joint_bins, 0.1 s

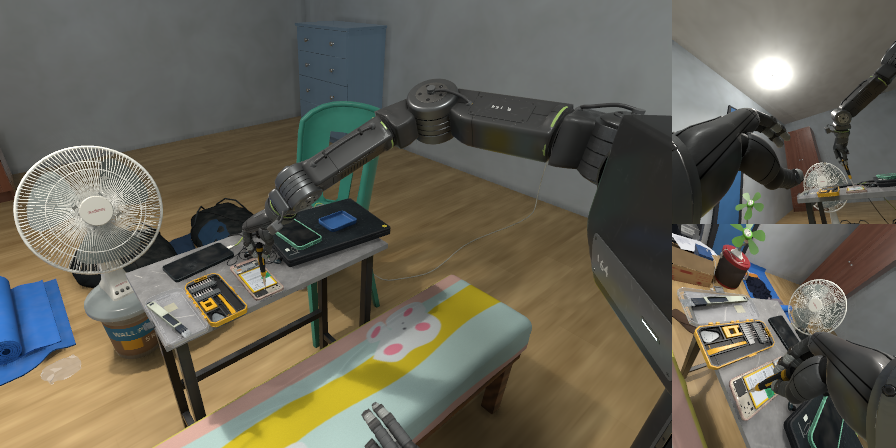R joints 94 38 -119 73 60 -49 73, 668 -292 106, 1 -5 -100, 95 -31 2, 6, tips 12 30 104, 19 48 105, 5 49 104, -9 36 47, -18 35 42. L joints -7 43 -41 109 32 38 20, 399 81 110, 54 -82 -19, -42 -7 -90, 40, tips 13 -13 104, 20 -66 105, 5 -66 105, -9 -34 56, -18 -33 50. Torso joints 552. Camera 416 414 602, 11 -86 -50, -99 -12 0

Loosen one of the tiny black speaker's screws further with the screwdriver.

125 116 128 114 134 108 150 0 128 128 128 128 128 128 128 128 128 128 128 128 128 128 128 128 128 128 128 128 128 128 127 128 128 128 128 128 128 128 128 128 128 128 128 128 128 128 128
